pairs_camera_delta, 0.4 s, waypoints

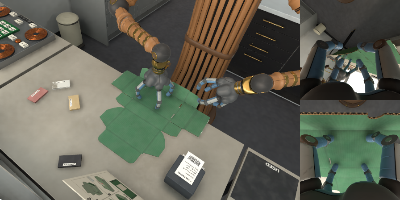R 22 -26 1119, -9 63 77, 19 77 -60, 133, tips 0 -77 179, 77 -1 178, 0 76 178, -77 -1 178. L 277 -28 1066, -63 14 76, 54 79 30, 70, tips 0 45 179, 44 0 179, 0 -45 179, -45 0 179. Base. Camera 871, 10 -62 -78

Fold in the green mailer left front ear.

R: position x=-1 y=+6 z=+8 rotation rx=+0.6 ry=+0.0 rz=+0.1 grip=+5 thumb thumb_x=+0 thumb_y=+0 thumb_z=+0 index index_x=+0 index_y=+2 index_z=+2 middle middle_x=+0 middle_y=+4 middle_z=+0 ring ring_x=-1 ring_y=+2 ring_z=+2 | L: position x=-35 y=-12 z=+31 rotation rx=+2.5 ry=-1.2 rz=+1.6 grip=-1 thumb thumb_x=+0 thumb_y=+0 thumb_z=+0 index index_x=+0 index_y=+0 index_z=+0 middle middle_x=+0 middle_y=+0 middle_z=+0 ring ring_x=+0 ring_y=+0 ring_z=+0 | base forward=+0 left=+0 turn_left=+0.0
